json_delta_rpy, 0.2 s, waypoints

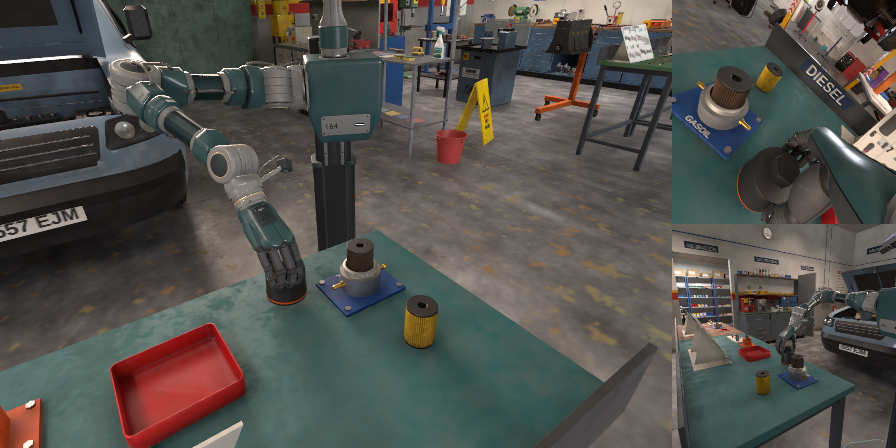R 535 -171 79, 0 0 -100, 83 56 0, 71, tips 15 4 125, 22 92 125, 3 89 125, -13 84 122, -28 87 109. Base. Camera 1160 -119 531, -86 8 -50, 11 99 -3

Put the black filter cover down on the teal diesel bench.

{"arm": {"position": {"x": -0.5, "y": 0.3, "z": -16.5}, "rotation": {"roll": 0.0, "pitch": 0.0, "yaw": -0.8}, "grip": 0.59, "thumb": {"thumb_x": 2.7, "thumb_y": 36.8, "thumb_z": -5.0}, "index": {"index_x": -1.3, "index_y": -26.1, "index_z": -1.2}, "middle": {"middle_x": 1.2, "middle_y": -8.4, "middle_z": -0.8}, "ring": {"ring_x": 0.0, "ring_y": -1.0, "ring_z": 0.0}}}
